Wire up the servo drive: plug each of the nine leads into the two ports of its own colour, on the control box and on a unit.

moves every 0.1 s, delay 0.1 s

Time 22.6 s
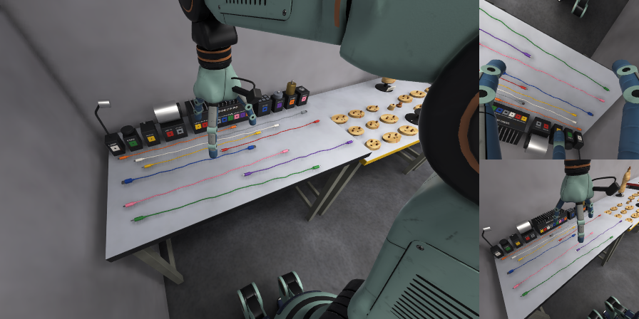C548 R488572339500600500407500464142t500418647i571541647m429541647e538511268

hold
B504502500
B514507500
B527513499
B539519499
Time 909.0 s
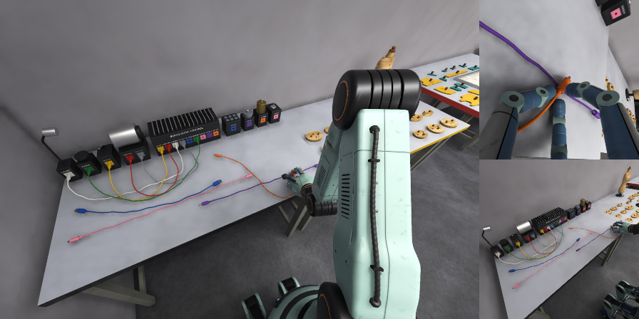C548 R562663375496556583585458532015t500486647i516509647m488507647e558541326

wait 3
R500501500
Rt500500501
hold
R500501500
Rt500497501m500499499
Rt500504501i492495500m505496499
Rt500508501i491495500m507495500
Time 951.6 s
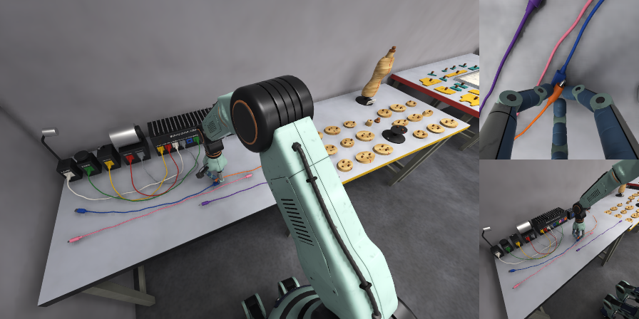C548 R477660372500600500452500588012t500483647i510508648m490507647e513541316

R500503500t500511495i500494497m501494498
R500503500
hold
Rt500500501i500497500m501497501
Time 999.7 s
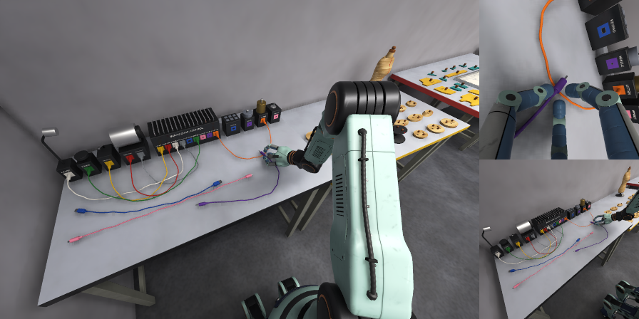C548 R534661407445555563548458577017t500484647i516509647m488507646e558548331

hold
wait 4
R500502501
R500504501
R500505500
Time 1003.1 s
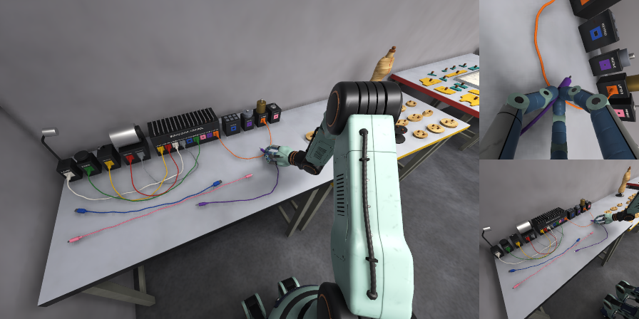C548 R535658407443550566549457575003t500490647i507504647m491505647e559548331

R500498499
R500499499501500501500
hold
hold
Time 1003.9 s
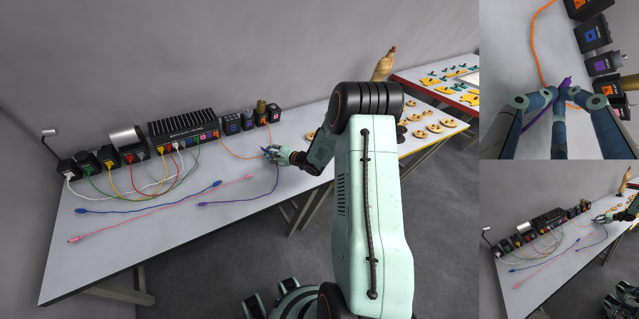C548 R535657407442547567550456574003t500490647i507504647m491505647e559549331

R496498513500502499500
R494497517501503499500
R493497519501504500500
R493497520501504500500
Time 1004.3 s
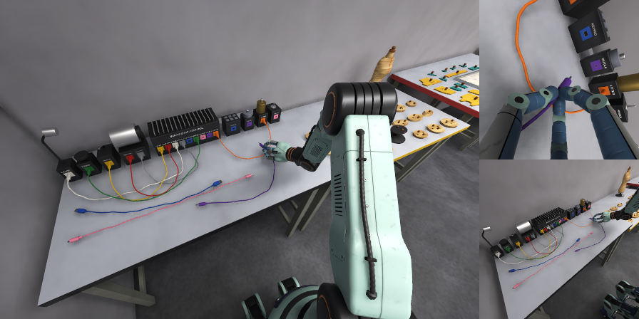C548 R532656413445546569552455572003t500490647i507504647m491505647e557549331

R493498520501503499500
R492498521501503499500
R491498521501504500500
R493497520502504500500
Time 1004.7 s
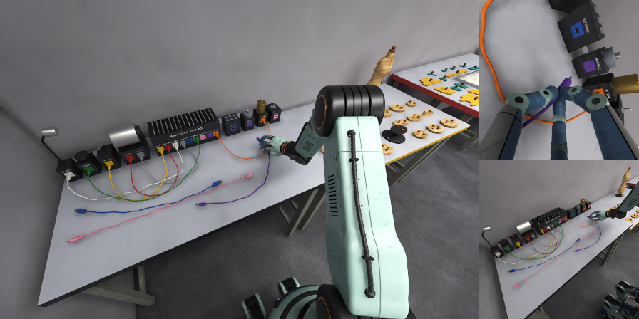C548 R529655423448546572556454569003t500490647i507504647m491505647e554551333

R493497520502504500500
R493497520501505499500
R492497521502506499500
R492497520502506499500
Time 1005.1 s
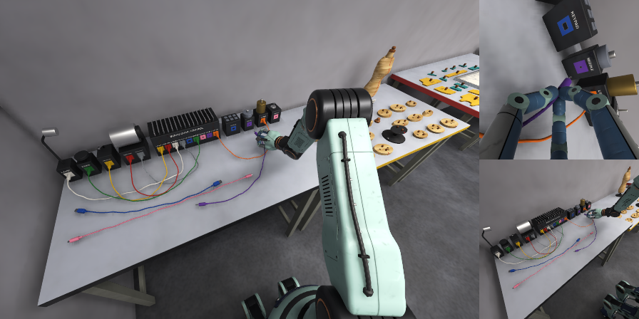C548 R526653432454545577560452564003t500490647i507504647m491505647e550554334

R493498520502506499500
R493501519501504500500
R493505518501503500500
R495505515
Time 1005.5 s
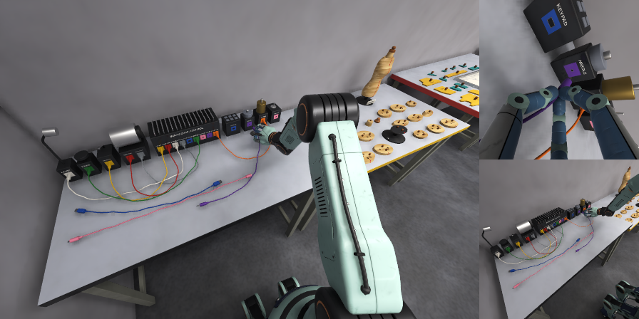C548 R523654441459543580564450559003t500490647i507504647m491505647e546557336

R496504512
R497503508
R498502504
hold
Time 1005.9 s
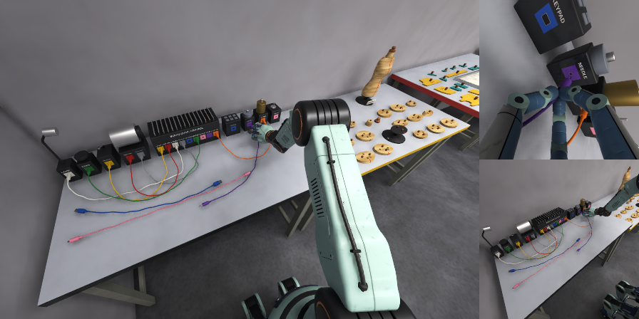C548 R521655445460543581564450558003t500490647i507504647m491505647e545562338

R500500501
hold
hold
R500500500500498500500
R500500500499497500500
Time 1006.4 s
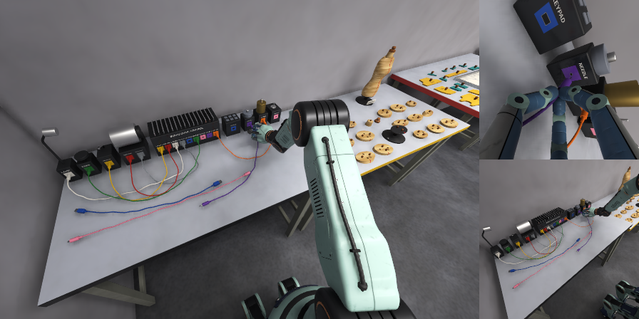C548 R521655446460543581564450558003t500490647i507504647m491505647e545562338

R501499501499497499500
R500499502499496499500
R499500503
R499501503
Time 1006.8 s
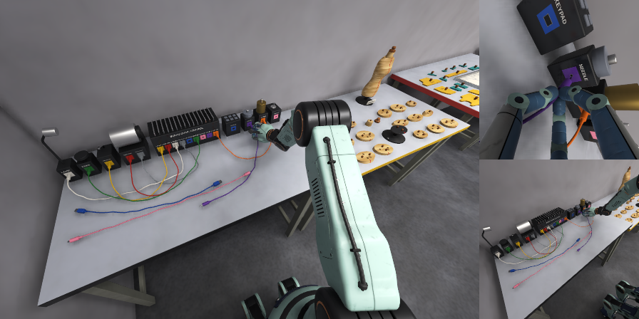C548 R521655446457544578561450562003t500490647i507504647m491505647e546563338

R499501502
hold
hold
hold
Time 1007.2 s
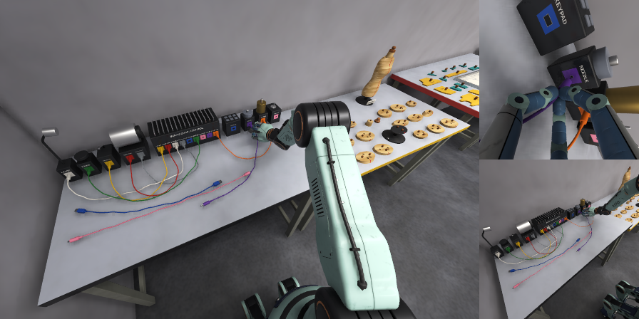C548 R521656447456544578560450562003t500490647i507504647m491505647e546564339

hold
R499500501
R498500502
R498500503
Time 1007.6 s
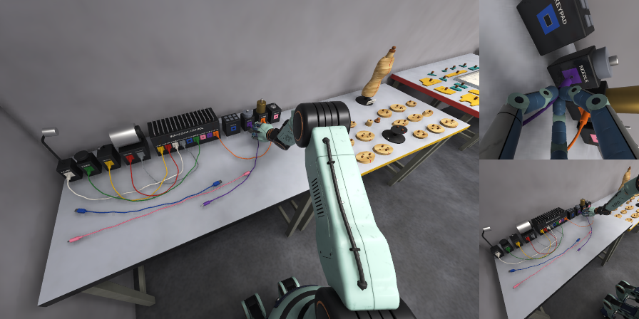C548 R520656447456544578560450562003t500490647i507504647m491505647e546564339

hold
R499499501m504498498
Rm505498498
Rm507497497
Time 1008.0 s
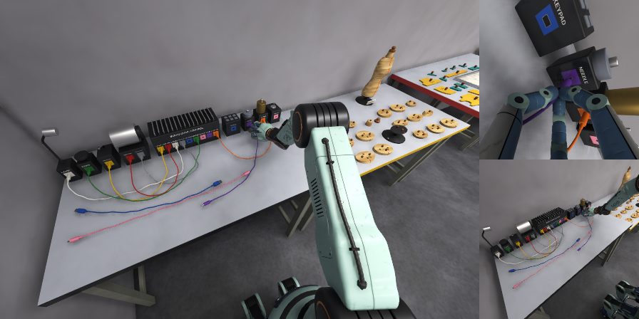C548 R520655448456544578560450562003t500490647i507504647m491505647e546564339

Rm508496496
Rm509496496
Rm510496495
Rt500503499
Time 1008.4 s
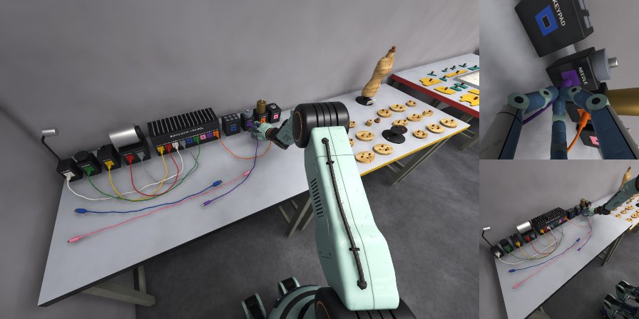C548 R520655448456544578560450562002t500490647i507504647m492504647e546564339

Rt500505498m511496494
Rt500507498
R499500502t500508497m512496493
hold
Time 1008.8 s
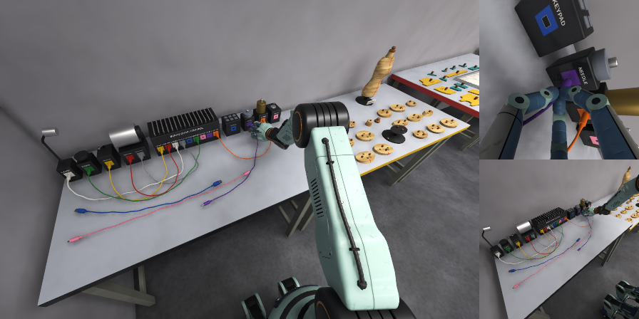C548 R520655448456544578560450562001t500491647i507504647m493505647e546564339

R499500502i500499499
Rt500506496m511493492
R499501502t500505496i500498498m511491492
R499502502t500504496m511490492
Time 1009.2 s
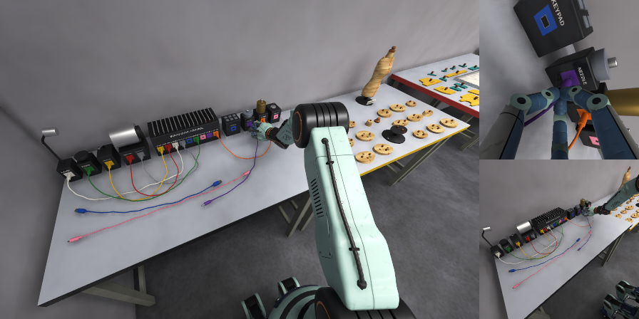C548 R520655448456544578561450562000t500493647i507504647m493506647e546565339

R499502502t500504497i499498499m511490493
hold
R498500502
R498499502
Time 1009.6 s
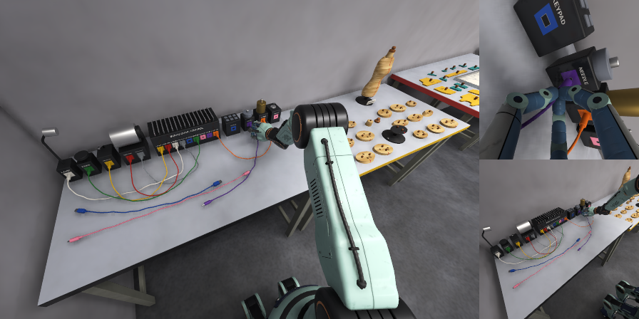C548 R520656448456545578561450562000t500491646i507503646m493503646e546565339

hold
R499500502
R500500502
hold
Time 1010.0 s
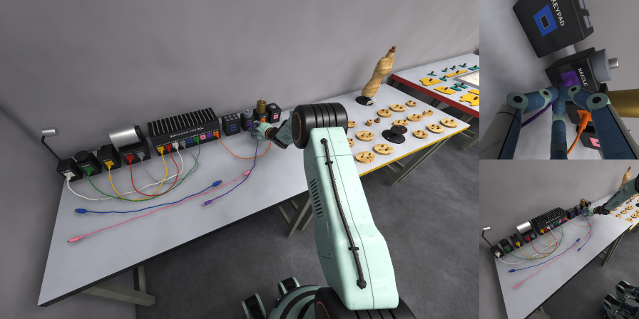C548 R519656449456544578561450562000t500491646i507502646m493503646e546565339

hold
hold
R499500501501500501500
R499500501502500501500
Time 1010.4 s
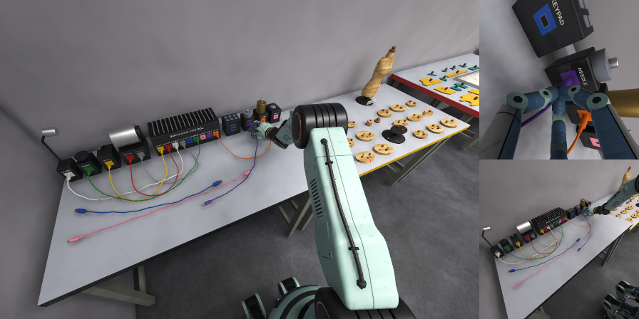C548 R520656449456544578561450562000t500491646i507502646m493503646e546565339

R499500502503501501500
R500500503503501502500
R500501503503501502500
R500501502503501501500
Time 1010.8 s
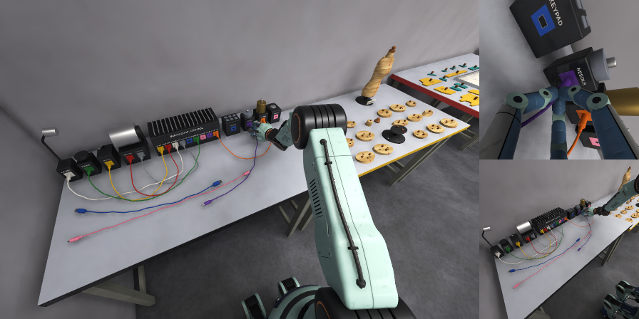C548 R520655449456541580562450560000t500491646i507502646m493503646e546566340

R498501502503501501500
R498501502503501502500
R498501502503501502500
R498501502503501501500
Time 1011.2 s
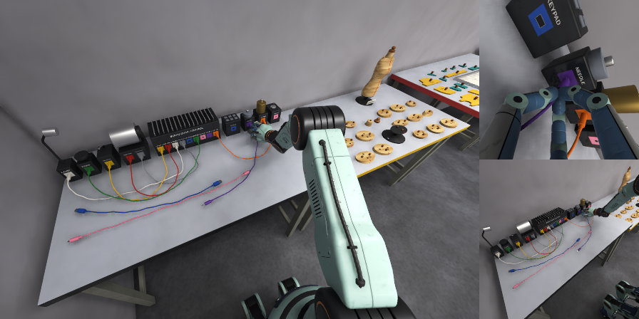C548 R520656449456537582564449557000t500491646i507502646m493503646e546568340

R498500503503501501500
R498500503503501502500
R498499503503501502500
R499499504503501501500t500503501i500503502m499502501
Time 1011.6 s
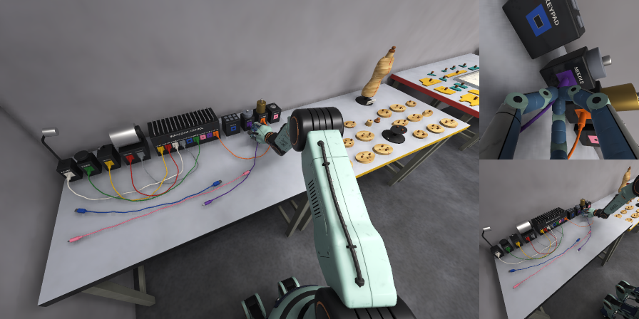C548 R519656449457532584566448554000t500491646i507502646m493503646e545569341

R499500504503501501500t500504501i500505502m499503501
R499500504503501502500t500505501i500505502m499503501
R499500504503501502500t500505500i500501500
R499500505503501501500i500498499m502497499
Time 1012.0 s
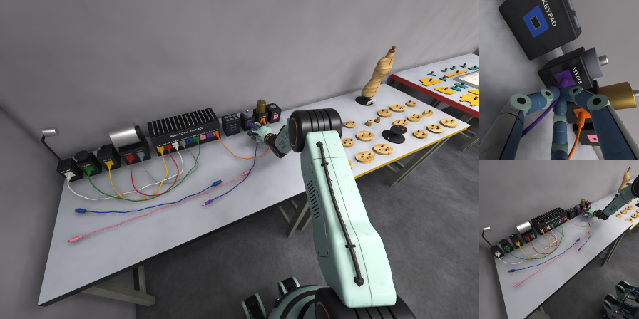C548 R519655449458528586568448551003t500493648i507507647m492507647e545570341

R498501505503501501500t500502498i500497499m503494499
R498501505503501502500
R498501505503501502500
R498500505504501501500t500499498m502496498
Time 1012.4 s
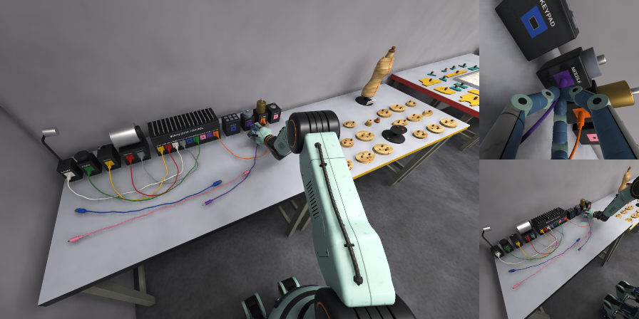C548 R519656450458524588570447548002t500492647i507505647m492506648e545572342

R498500505504501501500m503495497
R498500505503501502500t500501497m504494496
Rt500503498
R499500504t500506499m505495497
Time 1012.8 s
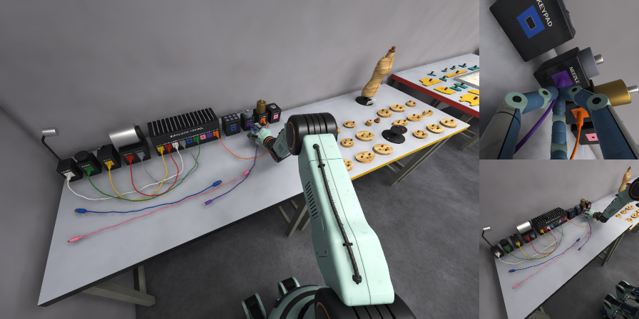C548 R519656450459519589572447545003t500490646i507504647m492504646e544574342

Rt500508500m506495497
hold
hold
R499499505t500500499m502497500
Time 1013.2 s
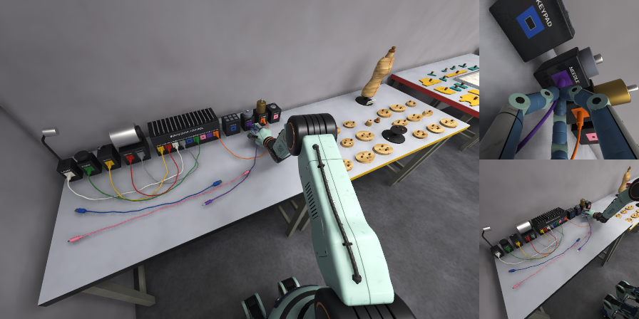C548 R519656450459519589572447544002t500492647i507504647m492506647e544574342

Rt500499499i499499499m502494499
Rm503492498
Rm504492497
R498500505t500503498m505492496
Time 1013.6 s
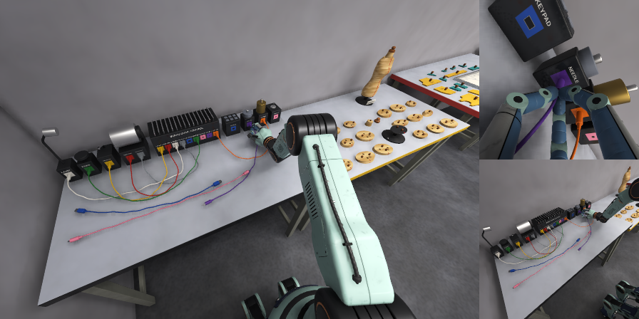C548 R519656450459519589572447544002t500490647i507504646m492504647e544574342

Rt500505499m506492496
R498500505
R498501506
R497501506
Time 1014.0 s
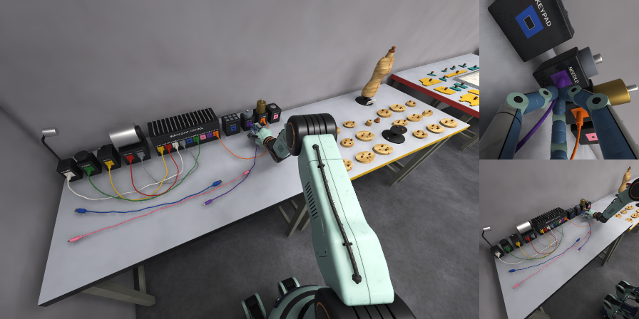C548 R519656450459519589572447544002t500490647i507504646m492504647e544574342

R496501506
R496500506t500503500i501501501m502500499
R496500507t500504499m502499498
R496500507t500505499i501501502m503498498
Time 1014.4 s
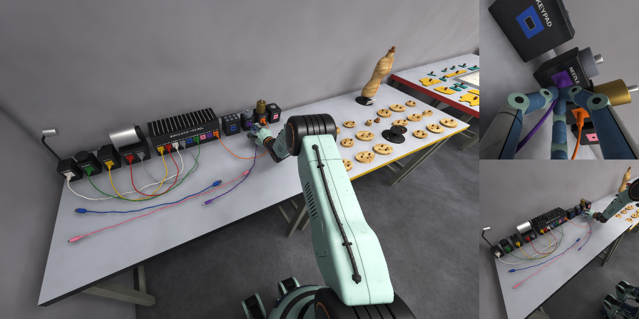C548 R519656450459519589572447544002t500491647i507504647m492506647e544575343

R498500505t500506498i500500501m505496497
R499499504t500507497m506494497
Rt500508496i499499500m507491496
hold
R499500505
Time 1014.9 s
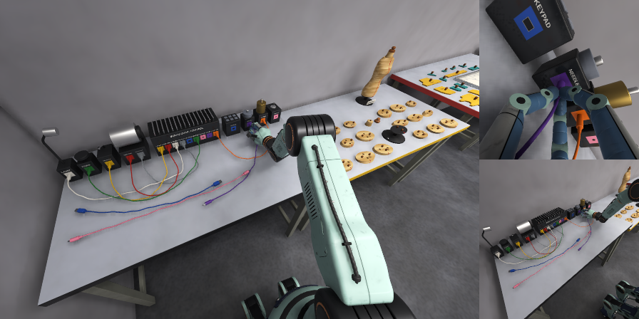C548 R519656451459519589572447544002t500491648i507504647m492506647e544575343

Rt500502498i499500499m502497499
R498501505t500503497i499500498m502496498
R497502505t500504496m503495497
Rt500507496i499501498m504494497
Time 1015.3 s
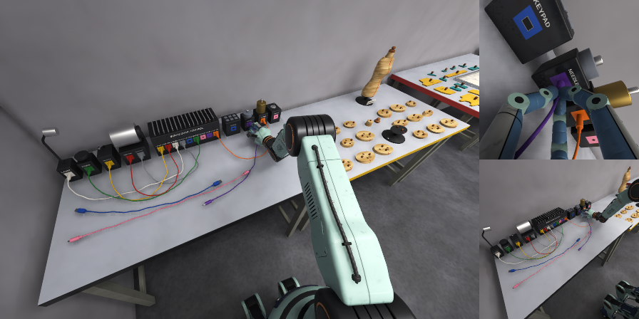C548 R519656452459519589572447544003t500490647i507504646m492505647e544575343

R497501504t500509496i498501499m506493496
R497500504t500510497i498501501m507492497
hold
R498499505
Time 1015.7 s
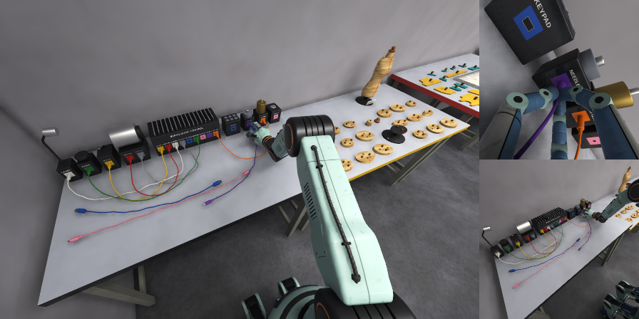C548 R518656452459519589572447544003t500491646i508505645m492505647e544576343

R498500505
R499501505
hold
hold
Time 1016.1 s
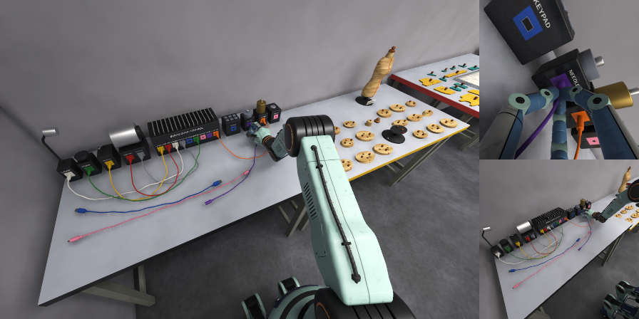C548 R518656452459519589572447544002t500491647i507505647m492505648e544576343

R498500505t500502499i499499500m502498498
R498500506i499498500m503497496
Rt500503498m504496495
R499501505t500506497m506495495
